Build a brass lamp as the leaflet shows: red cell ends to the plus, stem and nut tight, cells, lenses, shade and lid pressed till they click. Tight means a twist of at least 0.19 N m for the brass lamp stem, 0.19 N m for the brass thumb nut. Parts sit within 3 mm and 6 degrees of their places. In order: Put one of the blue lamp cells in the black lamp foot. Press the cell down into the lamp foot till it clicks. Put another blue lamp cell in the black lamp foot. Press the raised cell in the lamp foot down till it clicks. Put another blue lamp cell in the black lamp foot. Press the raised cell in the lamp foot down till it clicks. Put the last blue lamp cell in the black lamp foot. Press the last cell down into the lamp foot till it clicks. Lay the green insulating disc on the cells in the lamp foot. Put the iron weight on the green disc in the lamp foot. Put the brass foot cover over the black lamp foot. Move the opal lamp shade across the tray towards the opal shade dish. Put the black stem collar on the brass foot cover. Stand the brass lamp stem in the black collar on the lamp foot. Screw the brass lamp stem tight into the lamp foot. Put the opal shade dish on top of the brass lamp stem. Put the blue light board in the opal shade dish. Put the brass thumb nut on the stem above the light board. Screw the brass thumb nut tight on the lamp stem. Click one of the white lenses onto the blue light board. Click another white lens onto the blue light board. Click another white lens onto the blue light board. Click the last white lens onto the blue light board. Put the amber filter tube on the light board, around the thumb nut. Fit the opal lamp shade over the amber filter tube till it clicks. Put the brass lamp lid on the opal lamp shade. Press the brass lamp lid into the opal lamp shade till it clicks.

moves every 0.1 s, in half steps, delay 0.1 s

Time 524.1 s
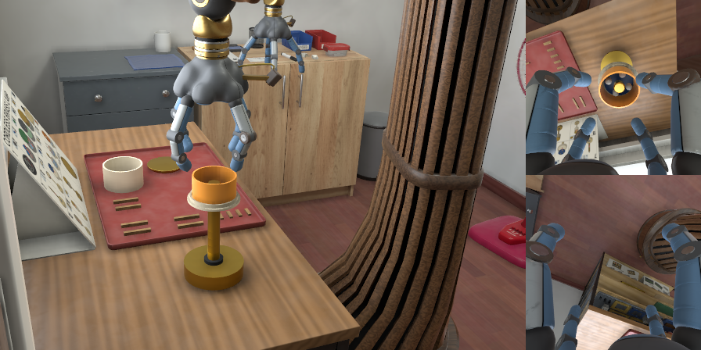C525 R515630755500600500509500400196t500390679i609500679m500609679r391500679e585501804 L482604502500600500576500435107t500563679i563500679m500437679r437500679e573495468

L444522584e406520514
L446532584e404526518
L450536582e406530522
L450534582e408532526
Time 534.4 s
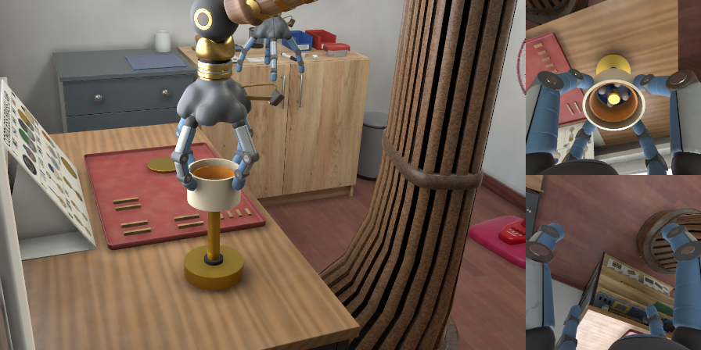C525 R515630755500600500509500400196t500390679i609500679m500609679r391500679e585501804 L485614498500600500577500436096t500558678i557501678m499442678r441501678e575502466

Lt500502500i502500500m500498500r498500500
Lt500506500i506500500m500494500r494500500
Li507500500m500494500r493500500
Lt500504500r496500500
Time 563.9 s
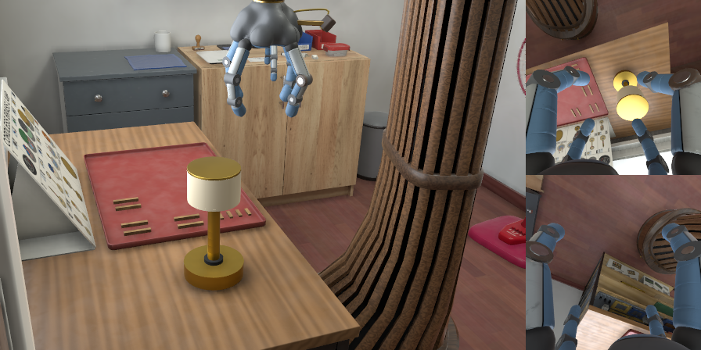C525 R515630755500600500509500400196t500390679i609500679m500609679r391500679e585501804 L506583515500600500576500435109t500564679i564500679m500435679r436500679e598491469

hold
hold
hold
L502498500
done
